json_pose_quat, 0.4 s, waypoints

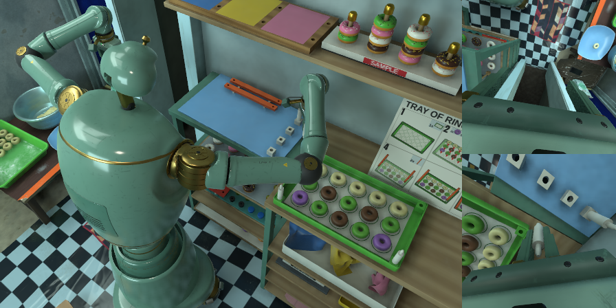R 553 -377 98, 1 0 -100, 74 67 1, 17. L 407 420 169, 0 0 -100, 1 100 0, 110. Base. Camera -355 -700 1105, 51 38 -77, 56 -83 -3
{"right": {"position": [0.553, -0.377, 0.098], "rotation": [0.002, 0.404, 0.915, 0.002], "gripper": 0.017}, "left": {"position": [0.407, 0.420, 0.169], "rotation": [0.000, 0.003, 1.000, -0.002], "gripper": 0.110}, "base": [0.000, 0.000, 0.000]}

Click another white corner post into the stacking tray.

{"right": {"position": [0.530, -0.428, 0.091], "rotation": [0.002, 0.397, 0.918, -0.001], "gripper": 0.009}}
